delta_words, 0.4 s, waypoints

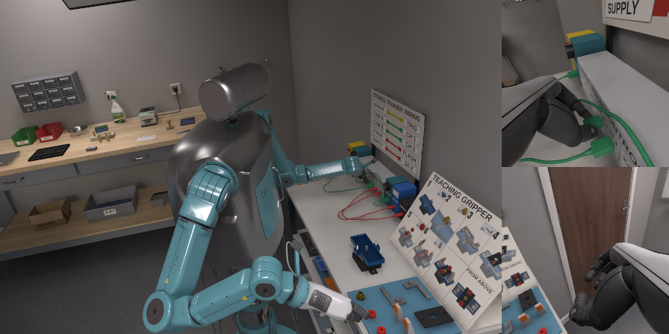R 142 671 583, 54 70 47, 66 0 -75, 12, tips 17 28 106, 18 66 108, 6 43 74. L 423 885 1470, 53 84 12, 21 0 -98, 3, tips 14 -35 124, 15 -61 126, 7 -45 62. Base. Camera 933, -6 45 89, 99 13 0

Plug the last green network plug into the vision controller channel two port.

R open 1t500499500i500500500m500500499 L right 0 tipaway 0 open 6t502508500i500494499m500501508 B500500500
